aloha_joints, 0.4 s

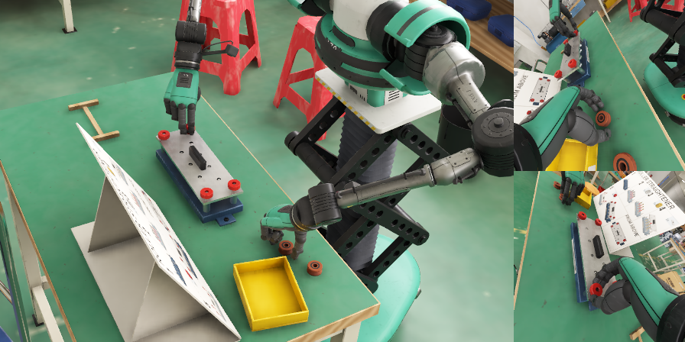R joints 95 64 -104 122 76 -40 8, 435 -117 77, 0 0 -100, 58 82 0, 18, tips 14 28 124, 24 62 125, 6 61 125, -10 42 57, -22 41 51. L joints 93 82 -111 109 119 -47 -71, 395 283 15, 0 0 -100, -20 98 0, 44, tips 15 -18 125, 24 -77 125, 7 -76 125, -10 -41 66, -22 -39 59. Torso joints 244. Base. Camera 997 1160 1053, -40 -67 -62, -88 48 5
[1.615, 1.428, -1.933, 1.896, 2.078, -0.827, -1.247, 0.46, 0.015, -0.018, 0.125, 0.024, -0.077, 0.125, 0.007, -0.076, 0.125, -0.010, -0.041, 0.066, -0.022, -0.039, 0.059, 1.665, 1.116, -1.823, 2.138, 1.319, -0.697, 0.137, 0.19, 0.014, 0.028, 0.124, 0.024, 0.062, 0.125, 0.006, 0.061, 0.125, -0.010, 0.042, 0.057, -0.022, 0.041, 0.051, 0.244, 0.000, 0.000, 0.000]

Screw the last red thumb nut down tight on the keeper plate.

[1.612, 1.426, -1.934, 1.892, 2.085, -0.824, -1.257, 0.45, 0.014, -0.017, 0.125, 0.024, -0.077, 0.126, 0.006, -0.076, 0.126, -0.010, -0.041, 0.065, -0.021, -0.038, 0.058, 1.574, 1.067, -1.756, 2.279, 0.766, -1.021, 1.085, 0.03, 0.018, 0.048, 0.118, 0.022, 0.052, 0.122, 0.006, 0.050, 0.120, -0.011, 0.042, 0.056, -0.022, 0.042, 0.051, 0.244, 0.000, 0.000, 0.000]
